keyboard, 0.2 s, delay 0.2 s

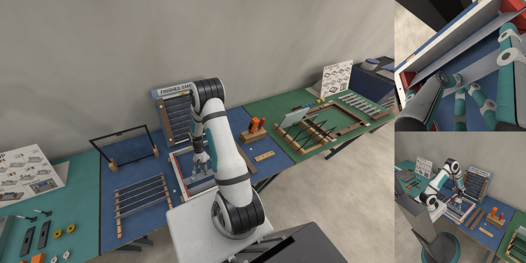R 50 869 390, 24 80 -55, -33 60 73, 0, tips 0 -5 145, 96 -31 142, 6 7 148, -5 7 148, -94 -31 144. Base. Camera 922, 0 77 64, 100 0 0

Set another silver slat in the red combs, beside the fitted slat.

> f4 s3 q1 l1 z12
